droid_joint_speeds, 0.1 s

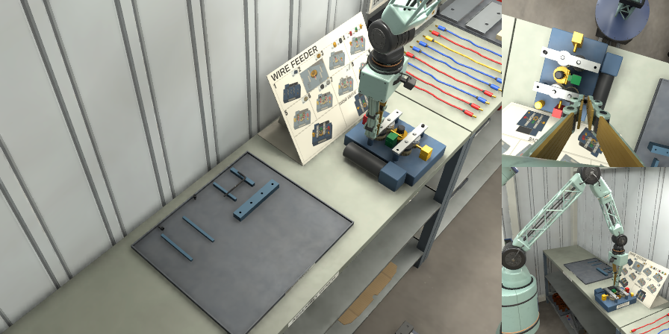R joints 13 40 116 0 24 160, 700 -151 890, 0 0 -100, -14 99 0, 8. Torso joints 146. Base. Camera 122 929 2099, 46 -46 -76, -73 -69 -3

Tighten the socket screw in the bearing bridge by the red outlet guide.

[0.00, 0.00, 0.00, -0.01, 0.00, 0.11, 0.87, 0.000, 0.000, 0.000, 0.00]
